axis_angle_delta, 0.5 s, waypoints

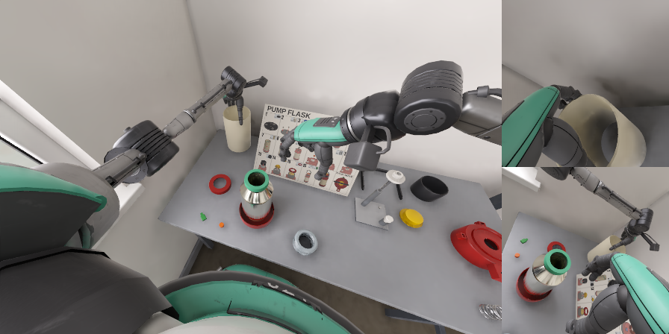R 366 0 1045, 2 0 -100, 41 91 1, 70, tips 15 4 125, 23 90 126, 6 89 125, -10 40 66, -21 39 59. L 692 296 904, -1 -1 -100, -86 -52 1, 96, tips 16 21 118, 21 -110 121, 4 -111 123, -13 -107 121, -28 -114 95. Base. Head 19 48. Camera 106 26 1344, 58 22 -79, 32 -95 -2

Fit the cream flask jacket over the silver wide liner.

right position: 3.2 -5.4 0.0; gripper: 7.0; thumb: 0.0 0.0 0.0; index: 0.0 0.1 0.0; middle: 0.0 0.0 0.0; ring: 0.0 0.0 0.0; little: 0.0 0.0 0.0
left position: -1.7 -0.9 6.2; thumb: -0.2 -2.7 0.6; index: -0.1 1.8 0.5; middle: 0.0 1.1 0.2; ring: 0.0 0.5 0.1; little: 0.0 0.1 0.1
base: 0.0 0.0 0.0
